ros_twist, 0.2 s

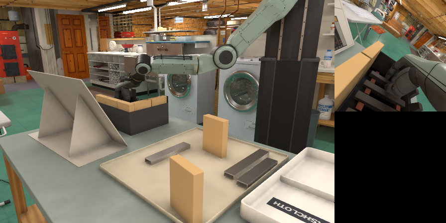R 354 -692 56, -1 -11 -99, -36 -93 11, 12, tips 19 43 148, 32 73 151, 7 75 150, -13 52 67. Base. Camera 1277 38 370, -85 -45 -28, -46 89 -2

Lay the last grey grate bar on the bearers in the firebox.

twist: {linear: {x: 0.002, y: -0.002, z: 0.033}, angular: {x: 0.00, y: 0.00, z: 0.00}}
gripper: {position: 0.022}
thumb: {thumb_x: -0.003, thumb_y: -0.019, thumb_z: -0.001}
index: {index_x: -0.002, index_y: 0.008, index_z: 0.000}
middle: {middle_x: 0.000, middle_y: 0.008, middle_z: 0.000}
ring: {ring_x: 0.000, ring_y: 0.000, ring_z: 0.000}
cmd_vel: {linear: {x: 0.000, y: 0.000}, angular: {z: 0.00}}
